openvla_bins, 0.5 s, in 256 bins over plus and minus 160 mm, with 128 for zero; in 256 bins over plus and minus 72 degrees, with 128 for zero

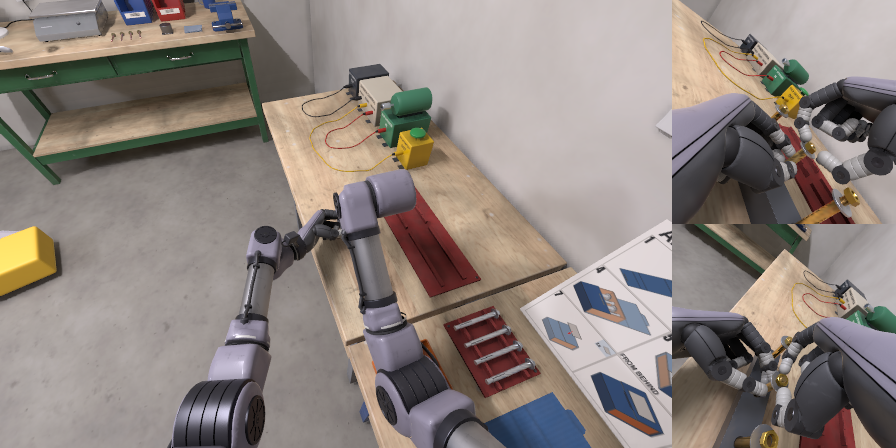R 56 -10 722, 0 62 79, -22 -77 60, 7, tips 14 31 108, 22 61 110, 5 45 63, -12 43 56, -28 40 51. L 41 6 742, 99 8 14, 3 78 -62, 4, tips 15 -38 123, 21 -57 125, 5 -57 125, -11 -41 61, -27 -39 55. Base. Head -16 52. Camera 1457, 0 -62 -78

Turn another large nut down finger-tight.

128 128 128 128 128 128 40 129 126 128 129 129 127 128 127 135 128 127 135 128 127 134 128 128 128 128 128 128 0 128 128 128 128 128 128 128 128 128 128 128 128 128 128 128 128 128 128 128 128
